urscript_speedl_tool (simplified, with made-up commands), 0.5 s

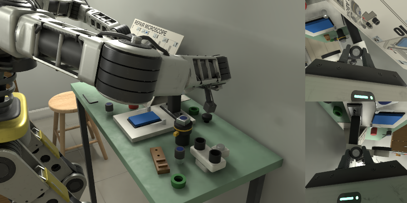R 84 321 776, -27 47 84, -84 31 -45, 35. L 14 325 906, 64 43 -64, 75 -53 40, 35. Base. Camera 484, 0 44 90, 100 1 0

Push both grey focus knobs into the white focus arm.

right: speedl(in_tool([-0.001, 0.000, 0.009, 0.00, 0.00, 0.00]), a=5)
right: rq_move(255)
left: speedl(in_tool([-0.002, 0.000, 0.008, 0.00, 0.00, 0.00]), a=5)
left: rq_move(197)
set_base([0.000, 0.000, 0.000])
